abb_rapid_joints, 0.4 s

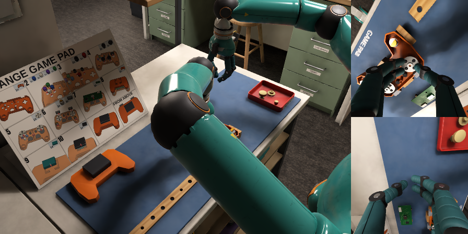R joints 125 67 -89 72 -73 91 33, 612 -284 102, 0 0 -100, -100 4 0, 7, tips 0 -12 146, 12 12 146, -12 12 147. L joints 144 36 -110 85 -56 69 102, 514 -18 58, 0 0 -100, 80 60 0, 19, tips 0 19 145, 12 -18 147, -12 -18 146. Torso joints 379. Base. Camera 147 525 720, 47 -58 -66, -78 -63 0
T_ROB_R: MoveAbsJ [124.8,67.3,-89.3,72.0,-73.5,91.2,33.4], vmax, fine, tool0;
T_ROB_R: g_MoveTo 6.9;
T_ROB_R: Set_thumb [0.0,-12.4,145.5];
T_ROB_R: Set_index [11.5,11.5,146.2];
T_ROB_R: Set_middle [-11.5,11.6,146.8];
T_ROB_L: MoveAbsJ [144.0,35.6,-110.4,84.6,-55.9,68.5,102.4], vmax, fine, tool0;
T_ROB_L: g_MoveTo 19.2;
T_ROB_L: Set_thumb [0.0,18.7,145.5];
T_ROB_L: Set_index [11.5,-17.6,146.7];
T_ROB_L: Set_middle [-11.5,-17.6,146.3];
Set_torso [379.3];
Set_base [0.0,0.0,0.0];

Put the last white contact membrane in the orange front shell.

T_ROB_R: MoveAbsJ [125.6,59.7,-88.4,69.2,-73.5,91.3,38.4], vmax, fine, tool0;
T_ROB_R: g_MoveTo 6.7;
T_ROB_R: Set_thumb [0.0,-12.4,145.6];
T_ROB_R: Set_index [11.5,12.1,146.2];
T_ROB_R: Set_middle [-11.5,11.5,146.8];
T_ROB_L: MoveAbsJ [144.2,35.7,-110.3,84.5,-55.7,68.9,102.3], vmax, fine, tool0;
T_ROB_L: g_MoveTo 23.0;
T_ROB_L: Set_thumb [0.0,21.2,145.4];
T_ROB_L: Set_index [11.5,-20.1,146.6];
T_ROB_L: Set_middle [-11.5,-19.1,146.3];
Set_base [0.0,-0.1,0.0];
